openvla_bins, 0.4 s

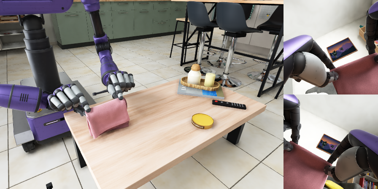R -249 77 813, 72 52 -46, 13 -75 -64, 0, tips 28 70 215, 28 100 218, 12 78 109, -18 75 98, -39 73 89. L -103 18 885, 31 62 -72, -11 78 62, 0, tips 28 -65 218, 29 -96 221, 11 -79 110, -18 -75 98, -39 -73 89. Camera 584, 0 -88 -48

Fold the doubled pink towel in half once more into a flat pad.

118 128 146 128 128 128 0 128 128 128 128 128 128 128 128 128 128 128 128 128 128 128 118 128 145 128 128 128 0 128 128 128 128 128 128 128 128 128 128 128 128 128 128 128
